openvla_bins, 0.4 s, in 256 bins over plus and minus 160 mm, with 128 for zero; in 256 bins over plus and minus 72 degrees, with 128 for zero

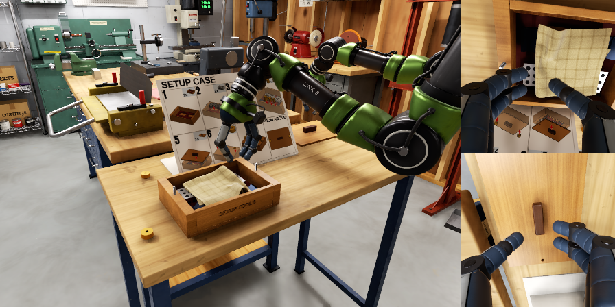R 316 -172 1174, 2 92 39, 51 33 -79, 36, tips 0 -27 145, 12 26 146, -12 26 146. L 17 2 744, 0 91 42, -85 22 -48, 26, tips 0 22 145, 12 -21 147, -12 -21 146. Base. Camera 427, 0 -91 -41

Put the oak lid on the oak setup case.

128 133 130 128 128 128 70 128 130 128 128 127 128 128 128 128 128 128 128 128 128 128 52 128 128 128 128 128 128 128 128 128 128 128 128
